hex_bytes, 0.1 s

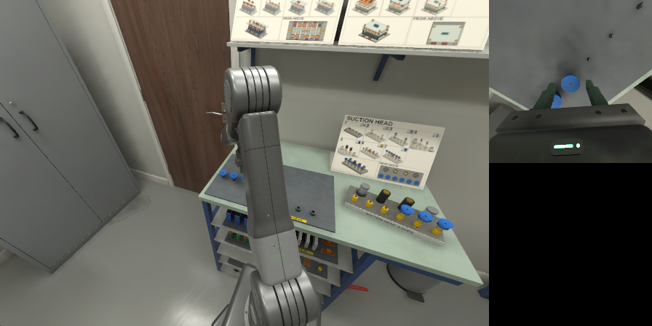R 3 593 643, 0 100 0, 44 0 -90, 60. Base. Camera 1533, 0 63 78, 100 0 0

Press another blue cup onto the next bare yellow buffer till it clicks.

8037FD862800800800741800800800
